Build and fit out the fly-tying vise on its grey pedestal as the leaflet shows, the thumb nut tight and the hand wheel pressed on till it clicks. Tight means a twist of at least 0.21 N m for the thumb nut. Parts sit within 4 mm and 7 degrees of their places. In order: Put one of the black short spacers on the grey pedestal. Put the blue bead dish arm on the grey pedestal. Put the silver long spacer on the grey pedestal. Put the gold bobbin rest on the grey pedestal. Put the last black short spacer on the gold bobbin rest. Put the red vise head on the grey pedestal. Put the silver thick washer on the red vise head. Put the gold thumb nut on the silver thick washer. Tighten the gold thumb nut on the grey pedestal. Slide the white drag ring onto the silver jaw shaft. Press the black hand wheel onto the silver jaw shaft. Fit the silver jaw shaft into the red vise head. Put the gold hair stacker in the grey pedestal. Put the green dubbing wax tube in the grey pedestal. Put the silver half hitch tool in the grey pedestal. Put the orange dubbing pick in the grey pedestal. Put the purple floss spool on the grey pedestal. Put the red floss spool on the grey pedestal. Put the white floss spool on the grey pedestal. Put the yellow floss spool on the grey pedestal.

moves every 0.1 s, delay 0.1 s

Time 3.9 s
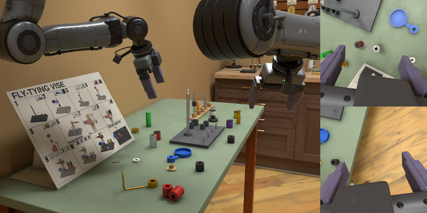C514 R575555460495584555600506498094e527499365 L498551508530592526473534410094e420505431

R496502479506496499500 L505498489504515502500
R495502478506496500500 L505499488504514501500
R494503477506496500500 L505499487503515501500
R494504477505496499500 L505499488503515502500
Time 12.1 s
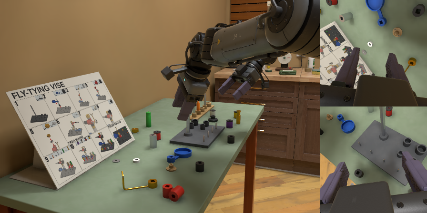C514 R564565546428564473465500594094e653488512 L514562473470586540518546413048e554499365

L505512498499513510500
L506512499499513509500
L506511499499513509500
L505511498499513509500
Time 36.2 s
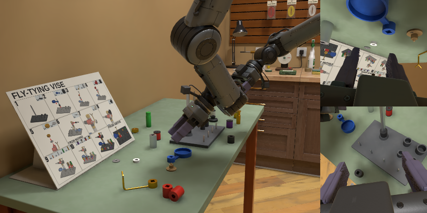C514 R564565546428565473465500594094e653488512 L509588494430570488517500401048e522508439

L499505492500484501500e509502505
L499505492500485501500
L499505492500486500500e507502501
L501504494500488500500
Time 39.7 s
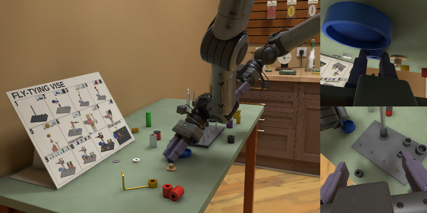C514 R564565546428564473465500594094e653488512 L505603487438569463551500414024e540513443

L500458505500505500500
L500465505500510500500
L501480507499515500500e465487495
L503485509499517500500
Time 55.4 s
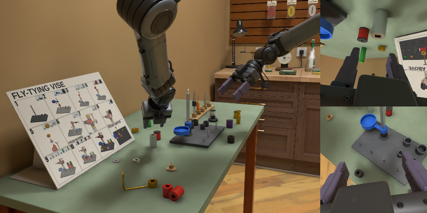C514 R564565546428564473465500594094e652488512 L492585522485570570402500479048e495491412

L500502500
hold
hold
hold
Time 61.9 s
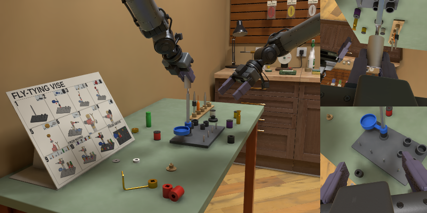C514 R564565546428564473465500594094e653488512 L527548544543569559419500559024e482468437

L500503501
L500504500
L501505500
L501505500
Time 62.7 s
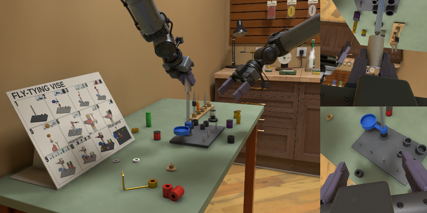C514 R564565546428564473465500594094e653488512 L528552545543569558420499560024e483469438

L500504500
L500504500
L499504501
L500504500
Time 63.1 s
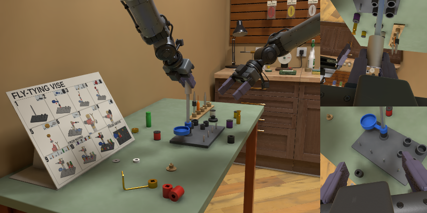C514 R564565546428564473465500594094e653488512 L528554545543569558420499560024e483470439

L501505500
L501506499
L501506500
L501506500
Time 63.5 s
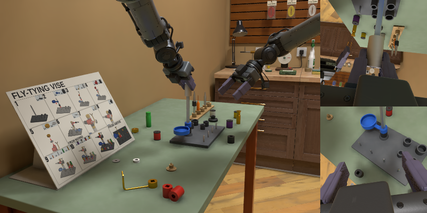C514 R564565546428564473465500594094e652488512 L528556545543569558420499560024e484472439

L501506499
L501505499
L501505500
L501506500
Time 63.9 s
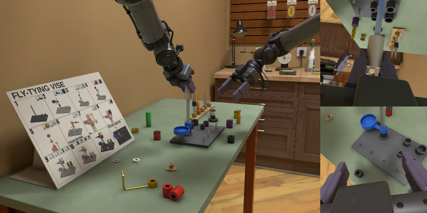C514 R564565546428564473465500594094e653488512 L528559544542569558420499560024e485473439

L501506500
L501505500
L501505500
L501506500
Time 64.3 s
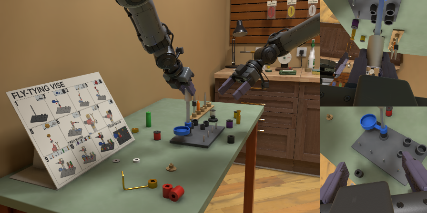C514 R564565546428564473465500594094e653488512 L528561545543569558420499560024e486474440

L501506500
L501506500
L501505500
L501505500
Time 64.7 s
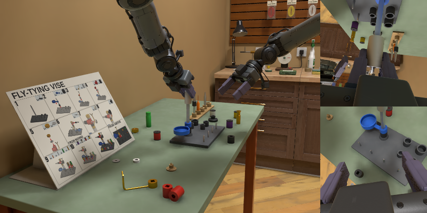C514 R564565546428564473465500594094e653488512 L528564545543569558420499560024e487475441

L501506500
L501506500
L501506500
L501506500
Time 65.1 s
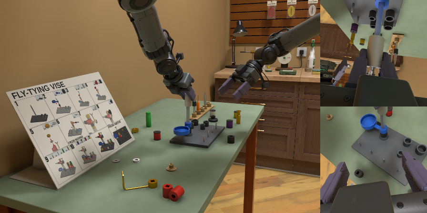C514 R564565546428564473465500594094e653488512 L528566545543569558420499560024e488477441

L501506500
L501506500
L501506501
L500506501
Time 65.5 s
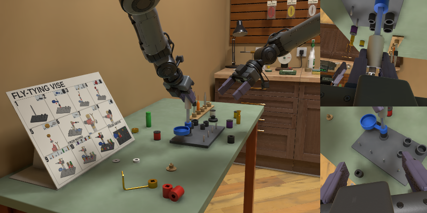C514 R564565546428564473465500594094e652488512 L528569545543569558420499560024e489478442

L500506501
L500506501
L500505501
L500505501
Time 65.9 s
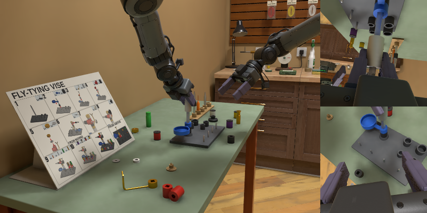C514 R564565546428564473465500594094e653488512 L528571545543569558420499560024e490479443

L500505500
L500505500
L500506500
L501506500
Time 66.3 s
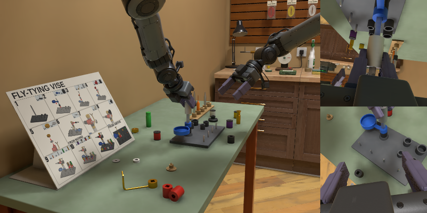C514 R564565546428564473465500594094e653488512 L528574545543569558420499560024e491480443

L501505500
L501505500
L501506500
L501506500
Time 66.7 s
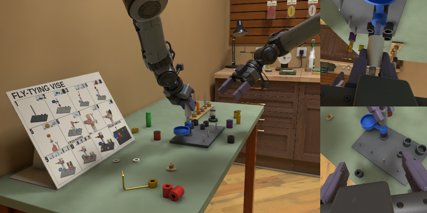C514 R564565546428564473465500594094e652488512 L528576545543569558420499560024e492482444

L501506500
L501506500
L501506500
L501505500
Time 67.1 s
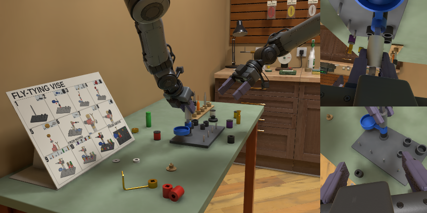C514 R564565546428564473465500594094e653488512 L528579545543569558420499560024e493483444

L501505500
L501506501
L500505500
L500504500
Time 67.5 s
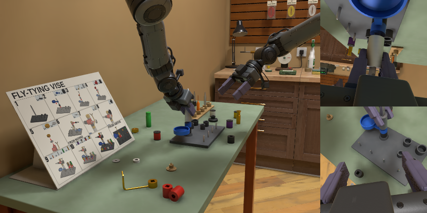C514 R564565546428564473465500594094e653488512 L528581545543569558420499560024e495484445

L500503500
L500502500
L500502500
L500502500
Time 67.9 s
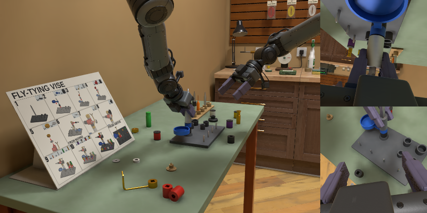C514 R564565546428564473465500594094e653488512 L528582545543569558420499560024e496485446

hold
hold
L500502500499500500524
hold
hold
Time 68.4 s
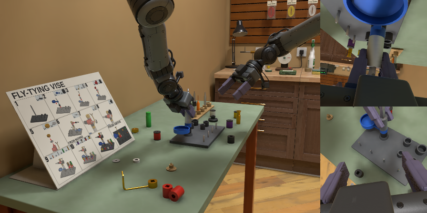C514 R564565546428564473465500594094e653488512 L528583545543569558420500560024e496485446

hold
hold
hold
hold
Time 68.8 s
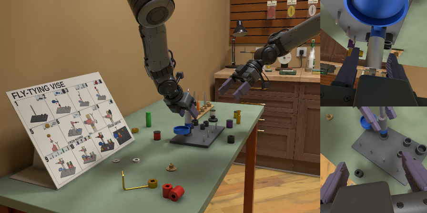C514 R564565546428564473465500594094e653488512 L528583545543569558420500560048e496485446

hold
L496493495
L490485488
L484479479500498500500
L482477473500496500500
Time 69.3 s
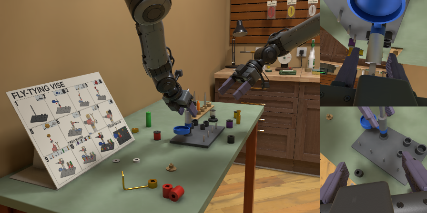C514 R565565546428565473465500594094e653488512 L526580542543570558420500560048e493483443

L484485470499492500500
L488495471498487499500
L491502473498485499500
L490506474498485499500
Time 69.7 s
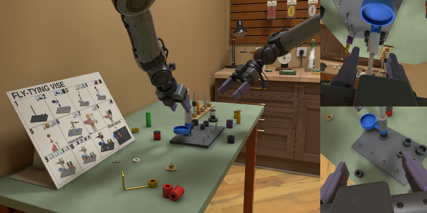C514 R564565546428564473465500594094e653488512 L519573529535571562413501549048e486479426

L489506475499485499500
L490507475499484500500
L490507474498484500500
L489506474498484499500
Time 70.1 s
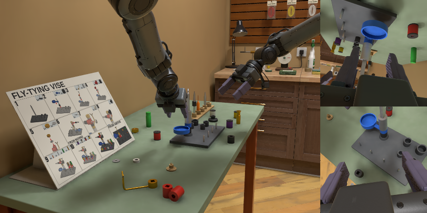C514 R564565546428564473465500594094e653488512 L514576518520572567404502527048e488482411

L489506474498484499500
L490506474498485500500
L492506474498485500500
L491506474498484500500
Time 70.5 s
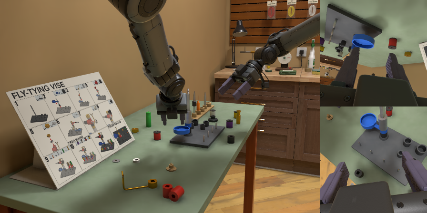C514 R564565546428564473465500594094e653488512 L510579506505574567400504503048e491483399

L491507473498484499500
L491507472498485499500
L490507472498485500500
L491507473498484500500
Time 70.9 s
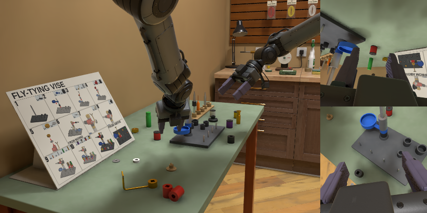C514 R564565546428564473465500594094e653488512 L506582494490576564402505479048e497485389

L491507474498484500500e510501485
L490506474498484500500
L490506472498484500500
L491506471498485500500
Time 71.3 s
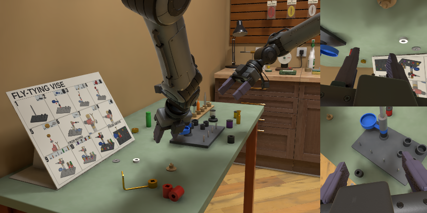C514 R564565546428564473465500594094e652488512 L502584482475578557410504456048e501485381

L490506470498485500500
L490507471498484500500
L490507472498484500500
L490507472498484499500
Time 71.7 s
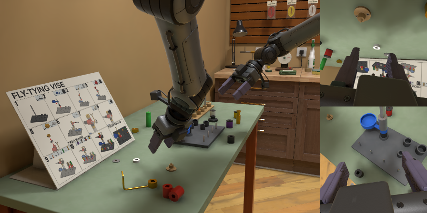C514 R564565546428564473465500594094e652488512 L498587469463580547424503436048e506486375

L490506472498484499500
L491505472498485500500
L493504475498487500500
L494503479499489500500e503499496
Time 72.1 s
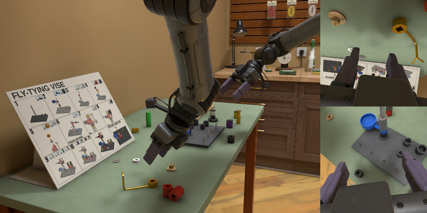C514 R564565546428564473465500594094e652488512 L494590456454582535441502419048e510486371

L495503484499491500500
L496503488499493500500
L499503494
L500503499
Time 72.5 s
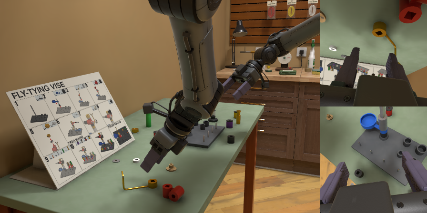C514 R564565546428564473465500594094e652488512 L492591448450582527453500412048e512485369

L500503500
hold
hold
L501500501
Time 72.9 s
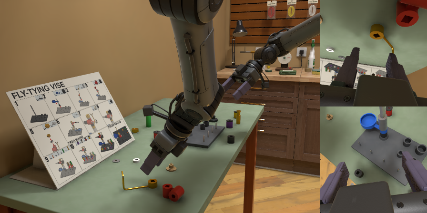C514 R564565546428564473465500594094e652488512 L492592448450582526454500411048e512486370

hold
hold
L499505499
L498511498
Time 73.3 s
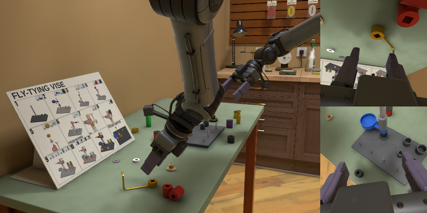C514 R564565546428564473465500594094e652488512 L492593448450582527454500411048e512486370

L498518500500500501500
L498522502
L498518502
L497510500
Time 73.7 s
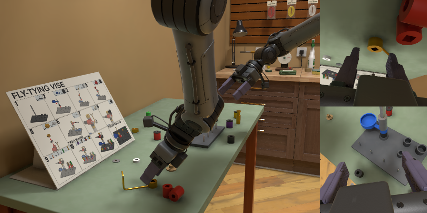C514 R564565546428565473465500594094e652488512 L491601448449582527454500411048e513490374

L499506499
L500506500
hold
L500502500
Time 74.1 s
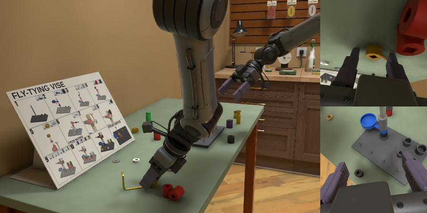C514 R564565546428565473465500594094e652488512 L491604448449582526454500411048e514492376

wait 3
L500500500500500500460
L500500500500500500460
L500500500500500500460
hold
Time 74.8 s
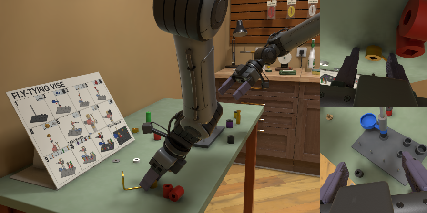C514 R564565546428564473465500594094e652488512 L491604448449582526454500411048e514492376

L500500500500500500460
hold
hold
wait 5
L501491500
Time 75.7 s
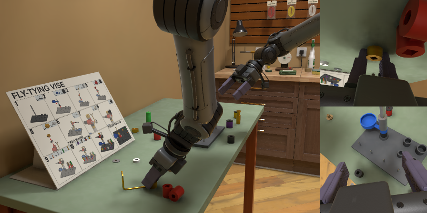C514 R564565546428564473465500594094e652488512 L491604448449582526454500411024e514492376

L501481500
L500469500
L500460504
L502458509500501500500
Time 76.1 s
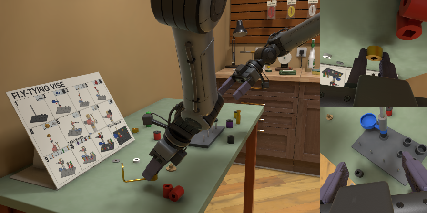C514 R564565546428564473465500594094e652488512 L491596448449582526454500411024e513488372

L504460514500503500500e492485492
L506466522500505500500
L508473530500506500500
L511480537500507500500
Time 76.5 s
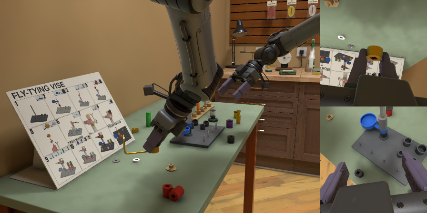C514 R564565546428564473465500594094e652488512 L493579454450582528450500413024e510482368

L511485539500509500500
L512486539500509500500
L514485538501509500500
L514485539501509500500
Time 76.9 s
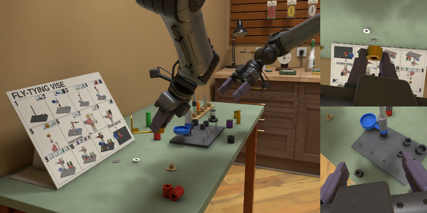C514 R564565546428564473465500594094e652488512 L497571471454582534440499420024e506485375

L513485540500509500500
L514485539500508500500
L516485537500508500500
L516486536500509500500
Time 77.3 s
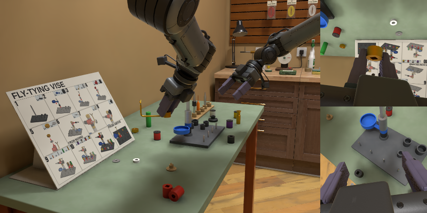C514 R564565546428564473465500594094e652488512 L503564489459582540430500429024e503489385

L515488535500509499500
L514487536500509499500
L513486538500509500500
L513486539500508500500
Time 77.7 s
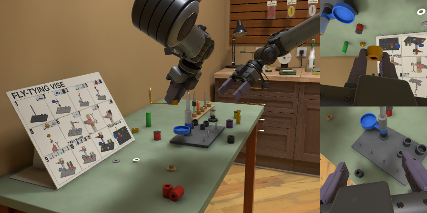C514 R564565546428564473465500594094e652488512 L510558505465582545421500439024e504495395

L513486539500508500500
L514486538500509500500
L514486538501509500500e517516531
L514488539501507500500
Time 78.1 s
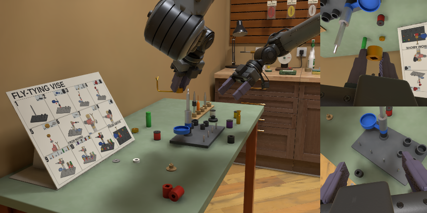C514 R564565546428565473465500594094e652488512 L515552522471582550413500450024e509502408

L515492539500506500500
L513499534500504500500
L512507526
L509509519500501500500
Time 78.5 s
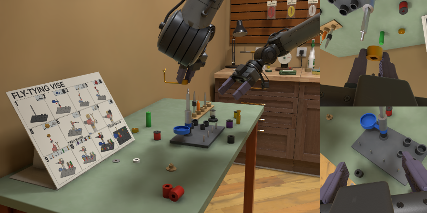C514 R564565546428565473465500594094e653488512 L521549539476582552409500458024e514506423

L506507514
L504505507
L503504501
L501503499
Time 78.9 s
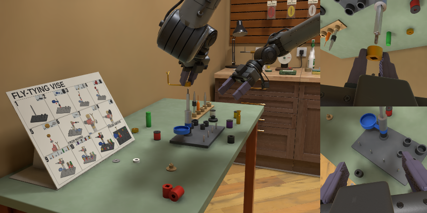C514 R564565546428565473465500594094e653488512 L524552545476582552409500459024e514505430

L500502500
hold
hold
hold
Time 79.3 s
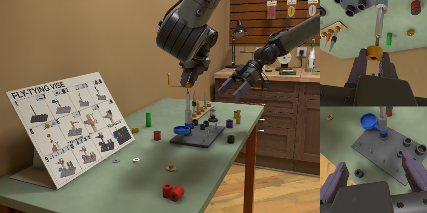C514 R564565546428564473465500594094e653488512 L525553545476582552409500459024e513505430

L500500499
L499501497
L499503497
L499503498
L499504499
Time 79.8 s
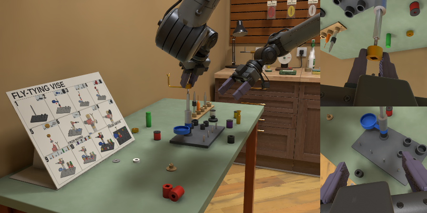C514 R564565546428564473465500594094e653488512 L524554544476582552409500459024e513505430

L499504500
L500505500
L500505500
L500505500
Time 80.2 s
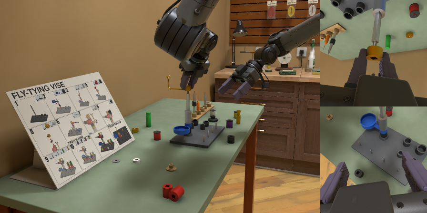C514 R564565546428564473465500594094e653488512 L524556544476582552409500459024e512504429

L500505500
L500505500
L500504500
L500504500
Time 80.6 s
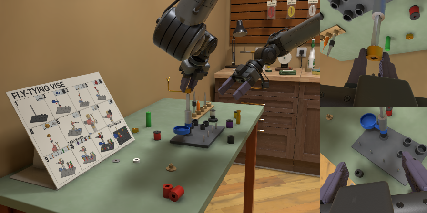C514 R564565546428564473465500594094e653488512 L524558544476582552409500459024e512504430

L500504500
L500504500
L500505499
L500506499
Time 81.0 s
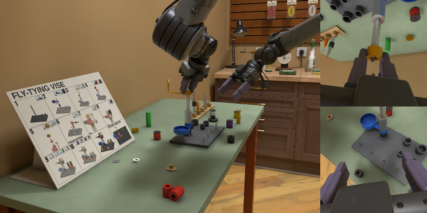C514 R564565546428564473465500594094e653488512 L524560544477582553409500459024e512504430

L499507498
L499506498
L499507498
L499507498
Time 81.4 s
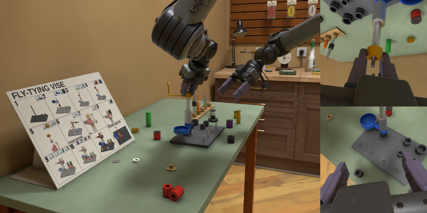C514 R564565546428565473465500594094e653488512 L524562544477582553409500459024e511504430

L499506499
L499506499
L499507499
L500507499
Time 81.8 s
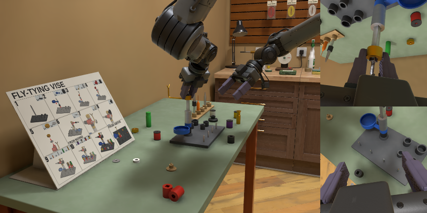C514 R564565546428565473465500594094e653488512 L524565544477582553409500459024e511503431

L500506499
L500506499
L500506499
L500506498
